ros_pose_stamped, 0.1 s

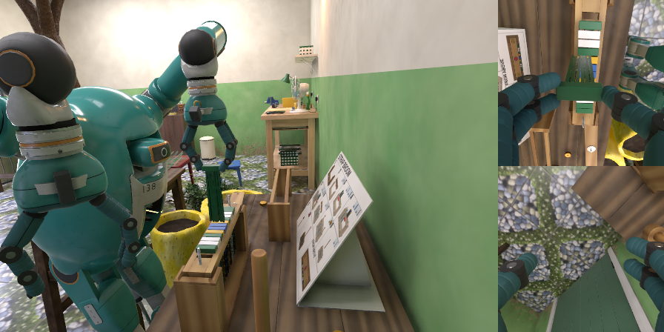R 310 -462 294, 0 0 -100, 68 74 0, 84, tips 0 -51 145, 12 50 147, -12 50 147. L 374 -146 338, 1 1 -100, -100 -5 -1, 37, tips 0 27 145, 12 -27 147, -12 -28 147. Base. Camera 589 -726 504, -21 94 -28, 98 20 -6
right_pose: {position: {x: 0.3097, y: -0.4623, z: 0.2942}, orientation: {x: -0.362, y: -0.932, z: 0.001, w: 0.002}}
right_gripper: {position: 0.0836}
right_thumb: {thumb_x: 0.0000, thumb_y: -0.0508, thumb_z: 0.1449}
right_index: {index_x: 0.0115, index_y: 0.0500, index_z: 0.1465}
right_middle: {middle_x: -0.0115, middle_y: 0.0497, middle_z: 0.1466}
left_pose: {position: {x: 0.3742, y: -0.1456, z: 0.3379}, orientation: {x: -0.724, y: 0.690, z: -0.002, w: 0.008}}
left_gripper: {position: 0.0374}
left_thumb: {thumb_x: 0.0000, thumb_y: 0.0270, thumb_z: 0.1451}
left_index: {index_x: 0.0115, index_y: -0.0272, index_z: 0.1465}
left_middle: {middle_x: -0.0115, middle_y: -0.0277, middle_z: 0.1468}
base: {forward: 0.0000, left: 0.0000, turn_left: 0.000}

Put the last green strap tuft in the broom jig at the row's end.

right_pose: {position: {x: 0.3103, y: -0.4622, z: 0.2935}, orientation: {x: -0.362, y: -0.932, z: 0.001, w: 0.002}}
right_gripper: {position: 0.0841}
right_thumb: {thumb_x: 0.0000, thumb_y: -0.0511, thumb_z: 0.1449}
right_index: {index_x: 0.0115, index_y: 0.0503, index_z: 0.1464}
right_middle: {middle_x: -0.0115, middle_y: 0.0507, middle_z: 0.1464}
left_pose: {position: {x: 0.3680, y: -0.1941, z: 0.3366}, orientation: {x: -0.724, y: 0.690, z: -0.008, w: 0.009}}
left_gripper: {position: 0.0224}
left_thumb: {thumb_x: 0.0000, thumb_y: 0.0176, thumb_z: 0.1426}
left_index: {index_x: 0.0115, index_y: -0.0187, index_z: 0.1445}
left_middle: {middle_x: -0.0115, middle_y: -0.0185, middle_z: 0.1446}
